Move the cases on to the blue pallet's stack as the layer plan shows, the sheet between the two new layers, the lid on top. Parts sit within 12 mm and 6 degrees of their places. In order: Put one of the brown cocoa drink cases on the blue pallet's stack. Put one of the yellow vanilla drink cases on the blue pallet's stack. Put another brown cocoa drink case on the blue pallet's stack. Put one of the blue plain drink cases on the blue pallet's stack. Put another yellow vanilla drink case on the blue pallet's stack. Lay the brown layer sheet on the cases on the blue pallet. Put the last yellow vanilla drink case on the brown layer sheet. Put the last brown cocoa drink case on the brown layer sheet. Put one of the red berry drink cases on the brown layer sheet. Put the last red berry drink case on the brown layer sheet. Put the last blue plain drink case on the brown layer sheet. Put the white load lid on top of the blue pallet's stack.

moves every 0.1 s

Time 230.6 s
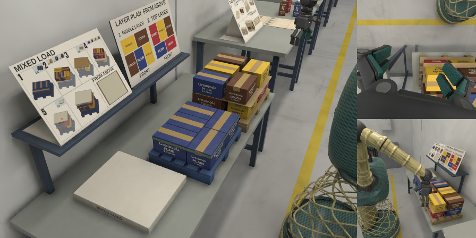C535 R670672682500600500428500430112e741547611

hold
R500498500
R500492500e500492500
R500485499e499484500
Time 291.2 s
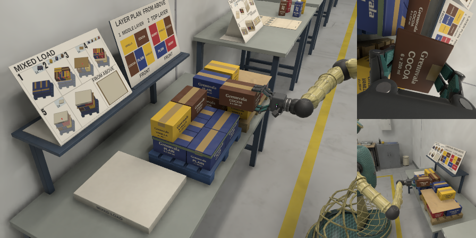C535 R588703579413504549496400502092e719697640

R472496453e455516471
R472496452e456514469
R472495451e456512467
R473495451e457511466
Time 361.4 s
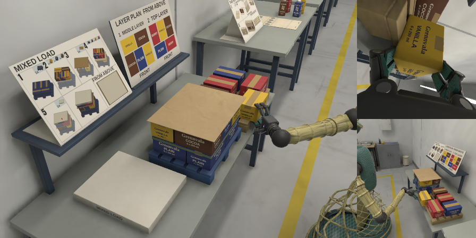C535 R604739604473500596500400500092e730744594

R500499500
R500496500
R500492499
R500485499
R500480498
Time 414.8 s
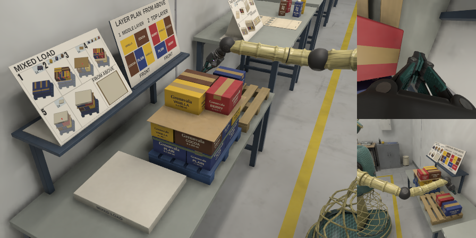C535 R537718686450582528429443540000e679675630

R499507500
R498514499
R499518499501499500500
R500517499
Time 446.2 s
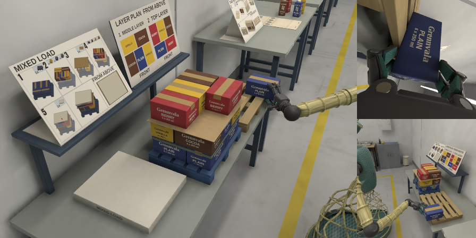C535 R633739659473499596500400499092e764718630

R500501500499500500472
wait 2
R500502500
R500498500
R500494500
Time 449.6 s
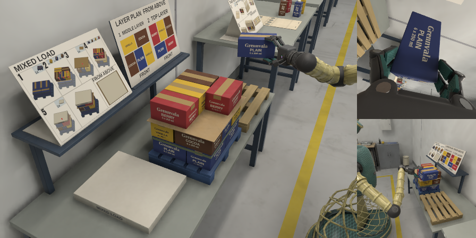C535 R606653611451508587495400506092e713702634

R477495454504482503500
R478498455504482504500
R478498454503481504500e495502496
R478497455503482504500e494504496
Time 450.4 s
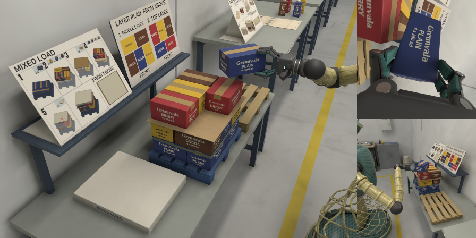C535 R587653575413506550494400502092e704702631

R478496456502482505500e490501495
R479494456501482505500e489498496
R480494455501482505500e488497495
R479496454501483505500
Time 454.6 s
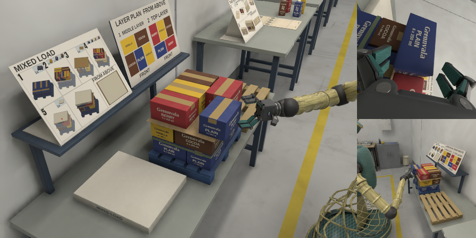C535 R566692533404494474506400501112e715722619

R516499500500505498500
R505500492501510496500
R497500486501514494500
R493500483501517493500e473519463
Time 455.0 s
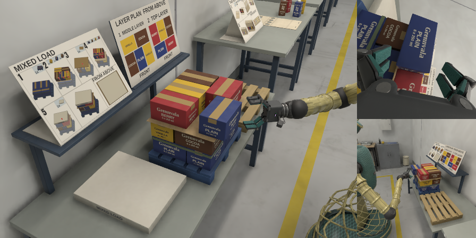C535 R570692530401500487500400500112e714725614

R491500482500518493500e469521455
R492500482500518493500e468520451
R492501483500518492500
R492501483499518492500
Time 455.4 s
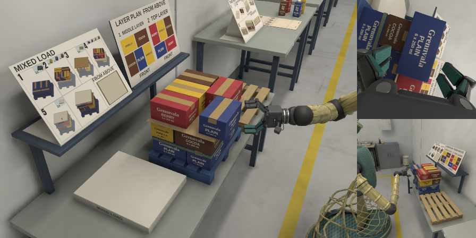C535 R566693523401510512490401501112e701733596

R492502482498518493500e469513445
R492503482498519493500e470511442
R493502483498519493500e471506444
R494501486498516494500e475502452
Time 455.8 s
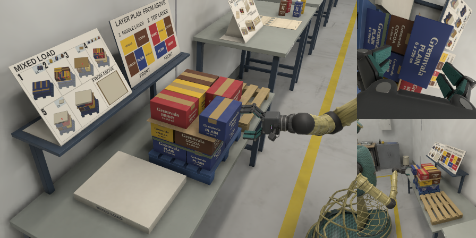C535 R563694516409521537481402508112e688737573

R495500489498512495500
R497500494498507497500
R499500497
R500500499500501500500
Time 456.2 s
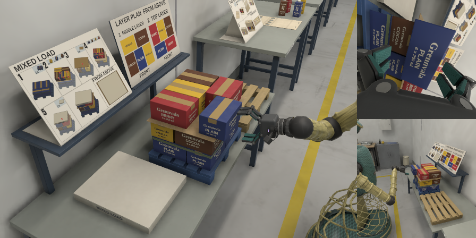C535 R562694513415526546477403513112e683737563

R500499500500500500460
R499499500500500500460
R500500500500500500460
R500500500500500500460
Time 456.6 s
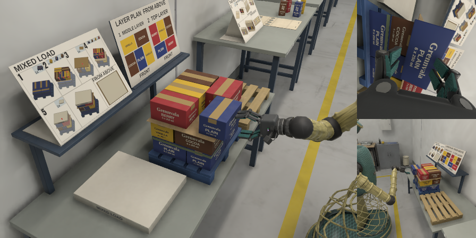C535 R562694513415526546477403513071e683737563

R500500500500500500460
R500500500500500500460
R500500500500500500465
hold
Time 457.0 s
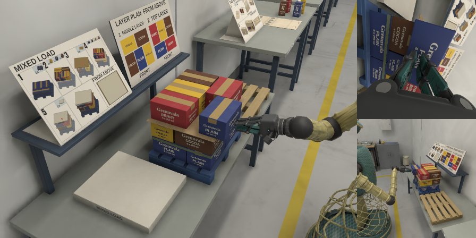C535 R562694513415526546477403513003e683737563

hold
hold
hold
R495500502
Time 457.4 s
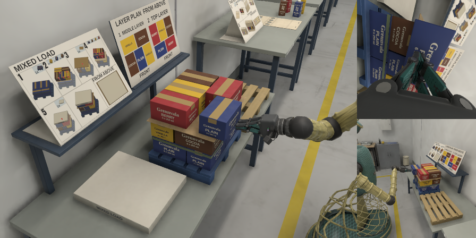C535 R561694513415526546477403513000e683737563

R489500505
R483500509
R480501511e494494502
R477500514e493494503
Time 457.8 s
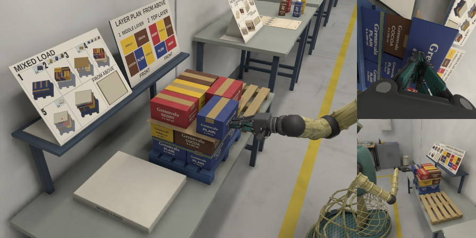C535 R554694517415526546477403513000e680734564

R476500516e492492505
R479500514e492493505
R484500511e494494503
R490500507e497497502
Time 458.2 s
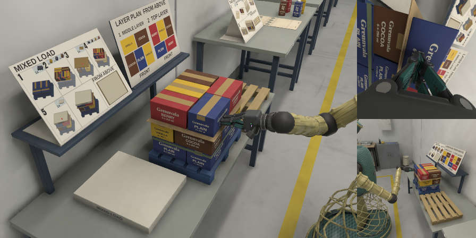C535 R547694522415526546477403513000e677732566

hold
hold
hold
R505498498
R513496494500500499500
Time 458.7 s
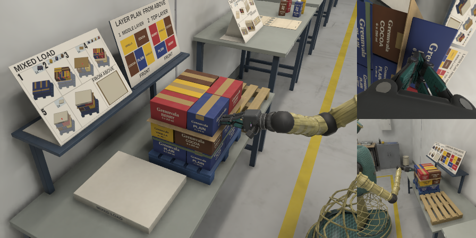C535 R548694521415526546477403513000e677732566

R525495487499500497500e505507493
R533496482497500494500e507510487
R537496479495500491500e506509482
R538496479495500490500e504507480
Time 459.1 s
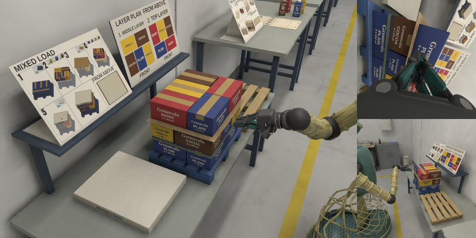C535 R562691514418537544468407517000e680735562

R538495478495501490500e501507478
R536495479495501490500e495501485
R528495483496500492500e494498492
R518497490497500495500
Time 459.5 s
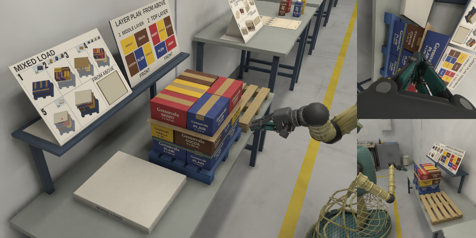C535 R575690506423548541457413523000e679736556

R509499495
hold
hold
hold
hold
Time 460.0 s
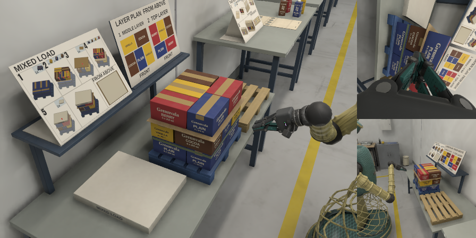C535 R577690505424550541456413524000e679736555

Re495494509
Re490487519
Re487484523
Re489486519
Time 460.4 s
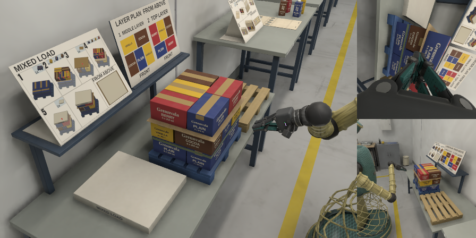C535 R577690505424550541456413524000e676732561

hold
hold
hold
hold
B500500502
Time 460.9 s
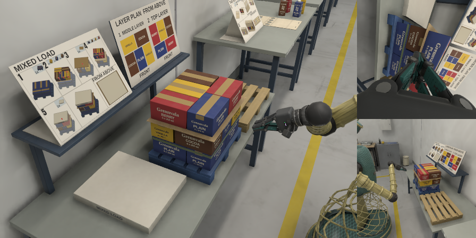C535 R577689505424550541456413524000e674730564

B502500511
B505500524
B508500538
R499501499 B511500550
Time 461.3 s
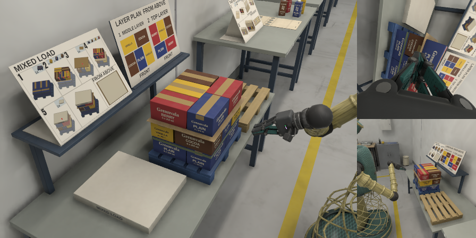C535 R574689496421550536455413521000e668730561

R500500498 B513501560
B515501568
B516501572
B516501575
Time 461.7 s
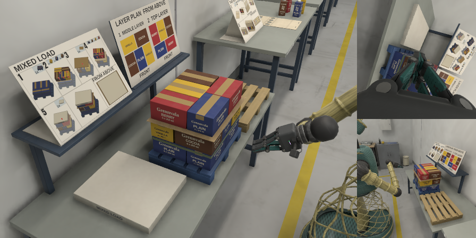C535 R569690469416550520451413512000e648730551

B516501577
R500500499 B516501573
B515501568
B514501562
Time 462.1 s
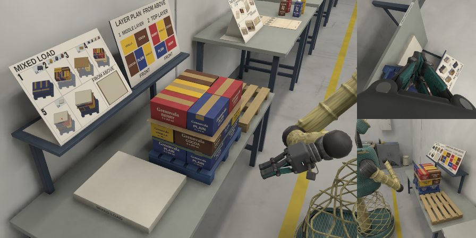C535 R569690438413550501450413501000e629730535

B511501552
R500500501 B508500539
B506500527
B504500513
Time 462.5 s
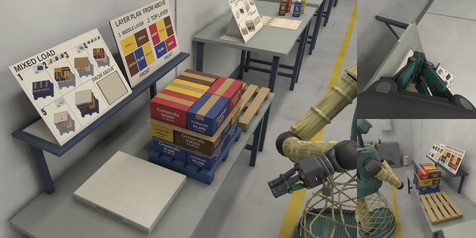C535 R573690421414550491450413495000e620730525

R499500501
hold
hold
hold
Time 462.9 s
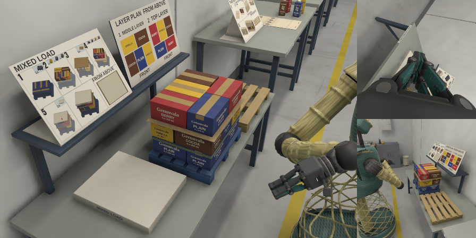C535 R573690420414550490450413494000e619730525

R494503504500501499500
R486506510500502498500
R474512519500504497500
R464516526500506496500e500503518
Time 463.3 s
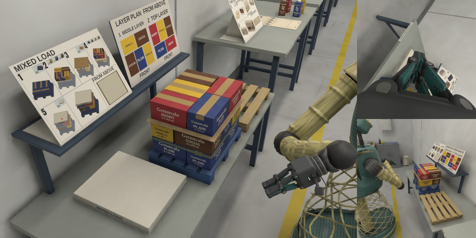C535 R567692425415552493448415496000e619730528

R460518530501507495500e501504518
R460519531501507495500e501503518
R461521530500507496500e500502518
R460524531500507496500e500502518
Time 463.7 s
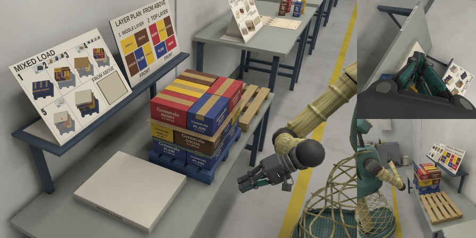C535 R549701438419558502442419501000e619732536

R458523530500507495500e499501515
R456522529499507495500e498498512
R456522531499507495500e497498512
R459523533500507495500e497498512
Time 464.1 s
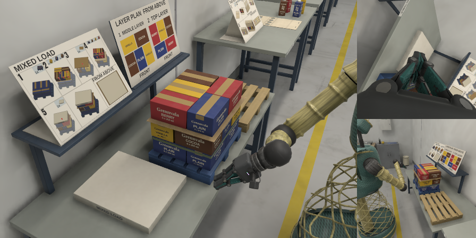C535 R531711451424564510436424508000e618731542

R460523532500507496500e496497511
R460521530499507496500e495495508
R460521529498507495500e493494505
R460520527498507495500e492493502
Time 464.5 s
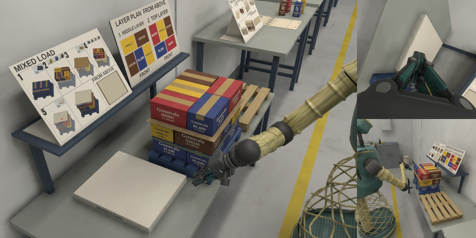C535 R513721465431570517432429517000e616729545

R460522527499507496500e489491503
R459523528499507496500e482482513
R459523528499507496500e474473520
R456520530498507496500e473471517
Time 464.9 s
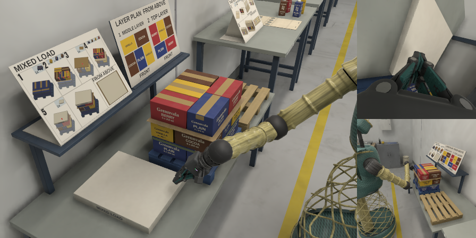C535 R495731477438575523430434525000e609722550

R456520530498506495500e475471512
R457519530497506495500e477471508
R459519530497507496500
R461521535498507496500e483478501
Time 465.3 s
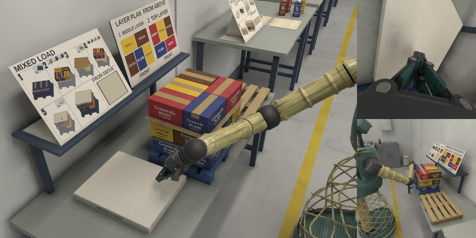C535 R481737486444579525428438532000e600712552

R500502500500500500500 B500500500
hold
hold
hold
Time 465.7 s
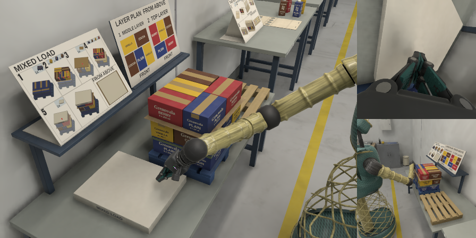C535 R481738486444579525428438532000e600712552

R499501500
R501500498500499500500
R507498494500497500500
R514494490501494501500
